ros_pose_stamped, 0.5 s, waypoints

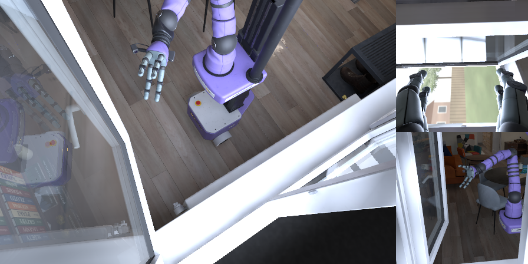R 510 176 1348, 66 75 0, 0 0 -100, 126, tips 18 -74 146, 18 74 147, -18 75 147, -18 -74 147. Camera 653 566 2098, -24 -24 -94, -85 53 8
pose: {position: {x: 0.5105, y: 0.1756, z: 1.3482}, orientation: {x: -0.662, y: 0.251, z: -0.248, w: 0.662}}
gripper: {position: 0.1261}
thumb: {thumb_x: 0.0184, thumb_y: -0.0741, thumb_z: 0.1464}
index: {index_x: 0.0184, index_y: 0.0738, index_z: 0.1468}
middle: {middle_x: -0.0184, middle_y: 0.0745, middle_z: 0.1470}
ring: {ring_x: -0.0184, ring_y: -0.0738, ring_z: 0.1468}

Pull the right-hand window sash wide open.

finished: true
